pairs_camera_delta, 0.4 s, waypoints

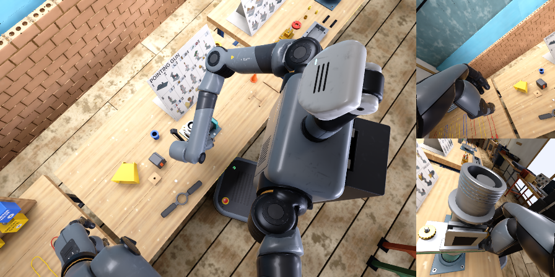R -27 18 1166, -7 13 99, 92 -38 11, 17, tips 17 31 123, 25 64 125, 6 64 124, -13 40 62. L -265 229 603, 0 29 96, 80 57 -17, 32, tips 17 -23 124, 26 -71 125, 6 -71 124, -13 -40 66. Base. Camera 1302, 0 -29 -96

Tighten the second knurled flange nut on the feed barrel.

R: position x=+1 y=+1 z=-1 rotation rx=-0.1 ry=-13.1 rz=-43.1 grip=+5 thumb thumb_x=+0 thumb_y=-2 thumb_z=+0 index index_x=+0 index_y=+3 index_z=+0 middle middle_x=+0 middle_y=+3 middle_z=+0 ring ring_x=+0 ring_y=+0 ring_z=+0 | L: position x=+0 y=+1 z=+0 grip=-1 thumb thumb_x=+0 thumb_y=+0 thumb_z=+0 index index_x=+0 index_y=-1 index_z=+0 middle middle_x=+0 middle_y=+0 middle_z=+0 ring ring_x=+0 ring_y=+0 ring_z=+0 | base forward=+0 left=+0 turn_left=+0.0
